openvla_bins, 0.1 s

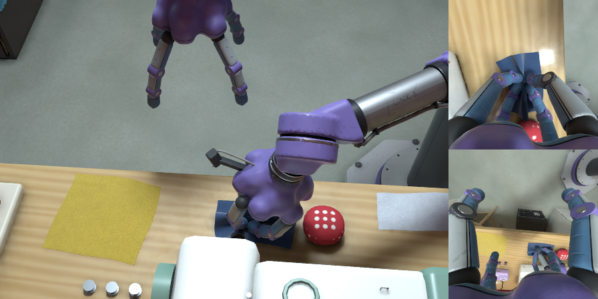R -49 -154 992, 3 59 80, 72 55 -43, 195, tips 0 -110 179, 109 0 179, 0 109 179, -109 0 179. L 48 124 973, -26 52 81, -50 -79 35, 9, tips 0 15 180, 15 0 180, 1 -14 179, -14 1 179. Camera 1639, -3 -59 -80

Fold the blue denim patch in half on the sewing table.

128 128 128 128 128 128 255 128 128 128 128 128 128 128 128 128 128 128 128 129 129 128 128 128 128 0 128 127 127 126 128 128 128 130 127 130 128 127
